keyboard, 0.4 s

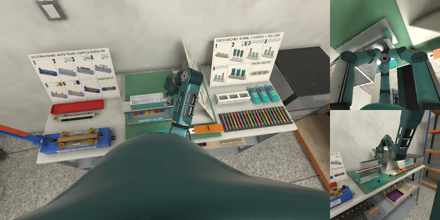R 32 660 416, -11 99 -1, 60 6 -80, 18, tips 0 -17 150, 14 8 150, -15 9 151. Base. Head -7 62. Camera 823, 0 88 47, 100 0 0

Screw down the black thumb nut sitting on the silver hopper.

> r1 e8 x1 thumb 0 -16 8 index 20 12 12 middle -24 13 14
